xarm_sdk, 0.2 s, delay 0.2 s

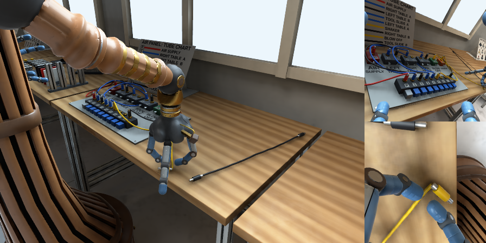R 234 -489 16, 0 0 -100, -62 79 0, 16, tips 0 -17 163, 146 0 157, 0 18 163, -146 0 158. L 121 295 245, 84 -55 2, -19 -26 95, 195, tips 0 110 179, 110 0 179, 0 -109 179, -109 0 179. Camera -220 -1006 505, 63 64 -44, 72 -70 0
right.set_servo_cartesian([233.7, -489.3, 15.9, 180.0, 0.0, -142.0])
right.set_gripper_position(68)
right.move_thumb(0.0, -17.4, 163.1)
right.move_index(146.4, -0.1, 157.2)
right.move_middle(-0.3, 17.7, 162.7)
right.move_ring(-145.8, 0.3, 157.8)
left.set_servo_cartesian([121.4, 295.4, 244.8, 89.1, -19.0, 57.2])
left.set_gripper_position(850)
left.move_thumb(0.0, 109.8, 178.6)
left.move_index(110.1, 0.0, 178.6)
left.move_middle(0.0, -109.4, 179.4)
left.move_ring(-109.3, 0.0, 179.3)

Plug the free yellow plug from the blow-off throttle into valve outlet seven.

right.set_servo_cartesian([234.8, -489.3, 7.0, 180.0, 0.1, -142.1])
right.set_gripper_position(67)
right.move_thumb(0.0, -17.6, 163.4)
right.move_index(146.5, -0.2, 156.8)
right.move_middle(-0.3, 17.8, 162.7)
right.move_ring(-146.1, 0.3, 157.6)
left.set_servo_cartesian([121.4, 295.5, 244.8, 89.1, -18.8, 57.1])
left.move_thumb(0.0, 110.3, 178.7)
left.move_index(110.2, 0.0, 178.5)
left.move_middle(0.0, -109.8, 179.2)
left.move_ring(-109.9, 0.0, 179.5)
